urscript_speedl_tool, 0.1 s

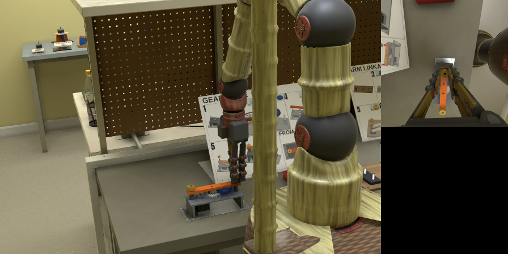R 100 680 1388, 0 100 -1, 37 -1 -93, 20. Base. Camera 783, -2 35 94, 100 5 0

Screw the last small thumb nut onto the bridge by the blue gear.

speedl(in_tool([0.000, 0.000, 0.000, -0.01, -0.02, 2.24]), a=5)
rq_move(235)
set_base([0.000, 0.000, 0.00])
